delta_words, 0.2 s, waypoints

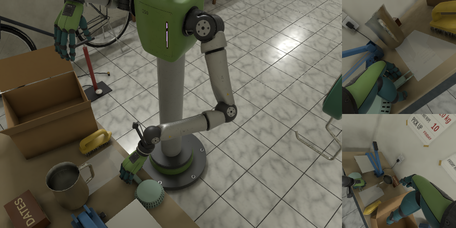R -299 541 776, 0 100 0, -31 0 -95, 96, tips 15 -12 123, 21 106 124, 4 106 125, -13 107 122, -28 104 102. L -166 1059 609, 0 100 0, 80 0 60, 48, tips 15 -15 124, 21 -78 125, 4 -79 125, -12 -79 122, -28 -82 110. Camera 1081, 0 75 66, 100 0 0

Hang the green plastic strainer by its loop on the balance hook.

R right 0 L right 0 close 8t500496500i500505500m500504500r500504500l500503500
